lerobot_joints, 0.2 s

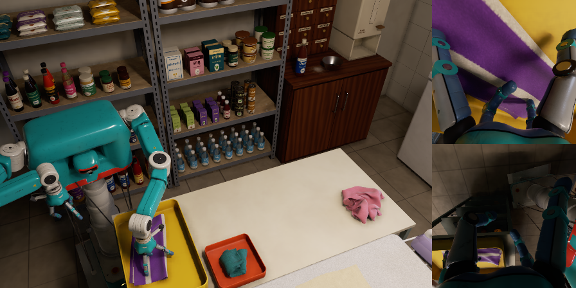R joints 88 57 -65 135 102 -91 -25, 303 -157 154, 0 0 -100, -53 85 0, 36, tips 0 -25 123, 92 0 112, 0 24 123, -96 0 109. L joints 82 16 -68 45 -101 85 107, 589 79 16, 1 -1 -100, 45 90 0, 70, tips 0 97 107, 98 0 107, 0 14 98, -76 0 122. Torso joints 396. Base. Camera 1453 -70 1307, -67 37 -64, 50 87 -2
{"right_j1.pos": 88.3, "right_j2.pos": 56.9, "right_j3.pos": -65.0, "right_j4.pos": 134.9, "right_j5.pos": 101.8, "right_j6.pos": -90.9, "right_j7.pos": -24.8, "right_grip.pos": 29, "right_thumb_x.pos": 0.0, "right_thumb_y.pos": -25.3, "right_thumb_z.pos": 123.3, "right_index_x.pos": 92.2, "right_index_y.pos": 0.0, "right_index_z.pos": 112.1, "right_middle_x.pos": 0.0, "right_middle_y.pos": 24.3, "right_middle_z.pos": 123.2, "right_ring_x.pos": -96.3, "right_ring_y.pos": 0.0, "right_ring_z.pos": 108.5, "left_j1.pos": 81.9, "left_j2.pos": 16.3, "left_j3.pos": -67.8, "left_j4.pos": 45.2, "left_j5.pos": -101.1, "left_j6.pos": 85.2, "left_j7.pos": 107.1, "left_grip.pos": 55, "left_thumb_x.pos": 0.0, "left_thumb_y.pos": 97.2, "left_thumb_z.pos": 107.0, "left_index_x.pos": 97.5, "left_index_y.pos": 0.0, "left_index_z.pos": 107.1, "left_middle_x.pos": 0.0, "left_middle_y.pos": 14.2, "left_middle_z.pos": 97.9, "left_ring_x.pos": -75.6, "left_ring_y.pos": 0.0, "left_ring_z.pos": 121.9, "t1.pos": 395.8, "forward.pos": 0.0, "left.pos": 0.0, "turn_left.pos": 0.0}

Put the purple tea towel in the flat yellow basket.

{"right_j1.pos": 88.3, "right_j2.pos": 56.9, "right_j3.pos": -65.0, "right_j4.pos": 134.9, "right_j5.pos": 101.9, "right_j6.pos": -90.9, "right_j7.pos": -24.8, "right_grip.pos": 29, "right_thumb_x.pos": 0.0, "right_thumb_y.pos": -25.1, "right_thumb_z.pos": 123.0, "right_index_x.pos": 95.5, "right_index_y.pos": 0.0, "right_index_z.pos": 108.9, "right_middle_x.pos": 0.0, "right_middle_y.pos": 25.1, "right_middle_z.pos": 123.0, "right_ring_x.pos": -95.8, "right_ring_y.pos": 0.0, "right_ring_z.pos": 109.1, "left_j1.pos": 81.7, "left_j2.pos": 17.4, "left_j3.pos": -67.5, "left_j4.pos": 44.2, "left_j5.pos": -100.7, "left_j6.pos": 85.6, "left_j7.pos": 108.9, "left_grip.pos": 55, "left_thumb_x.pos": 0.0, "left_thumb_y.pos": 97.3, "left_thumb_z.pos": 106.9, "left_index_x.pos": 97.8, "left_index_y.pos": 0.0, "left_index_z.pos": 106.9, "left_middle_x.pos": 0.0, "left_middle_y.pos": 14.1, "left_middle_z.pos": 98.1, "left_ring_x.pos": -74.6, "left_ring_y.pos": 0.0, "left_ring_z.pos": 122.4, "t1.pos": 395.8, "forward.pos": 0.0, "left.pos": 0.0, "turn_left.pos": 0.0}
